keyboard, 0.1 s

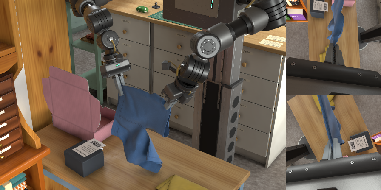R -81 798 1504, 26 91 -33, -79 0 -61, 3. L 86 734 1289, -34 84 43, 79 0 62, 3. Base. Camera 1109, 0 47 88, 100 0 0

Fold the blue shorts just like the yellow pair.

R> f5 w5 x3 L> d2 f4 w6 x3
